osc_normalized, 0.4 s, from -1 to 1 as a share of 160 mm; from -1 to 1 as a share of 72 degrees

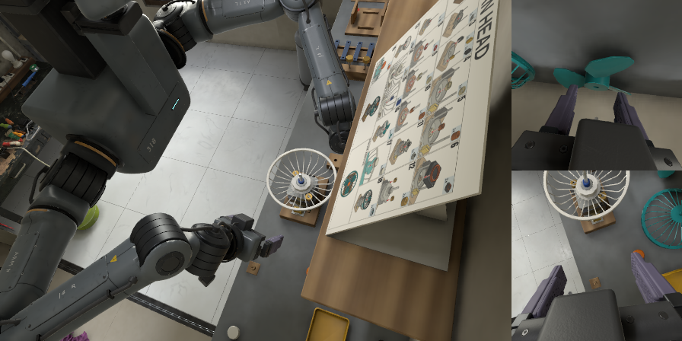R 412 -186 216, 9 49 -87, 98 -17 0, 94. L 670 88 49, 69 -13 -71, 18 98 0, 54. Base. Camera 631 -364 907, -34 40 -85, 91 36 -20

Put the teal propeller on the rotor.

[0.000, 0.000, 0.000, 0.000, 0.000, 0.000, -1.00, 0.118, -0.023, -0.115, 0.000, 0.000, 0.000, -0.14, 0.000, 0.000, 0.000]
